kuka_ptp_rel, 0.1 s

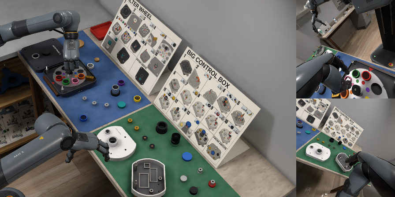R joints 72 121 -59 120 -78 59 -156, 465 -317 1073, 0 0 -100, 100 0 0, 96, tips 17 -13 122, 29 106 123, 6 107 125, -18 107 121. L joints 40 60 -16 99 107 -100 -59, 530 249 954, 0 1 -100, 19 98 0, 7, tips 17 -30 123, 25 -63 125, 6 -44 75, -13 -40 67. Torso joints 578. Base. Camera 291 -1117 2180, 30 64 -71, 93 -35 8

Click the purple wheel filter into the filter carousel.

L: PTP_REL {A1 2.35, A2 -1.98, A3 -1.70, A4 -3.20, A5 -2.39, A6 1.51, A7 1.76}
L: GRIP(10.6)
L: SET_thumb({thumb_x 0.0, thumb_y 1.2, thumb_z 0.0})
L: SET_index({index_x 0.1, index_y -1.2, index_z -0.2})
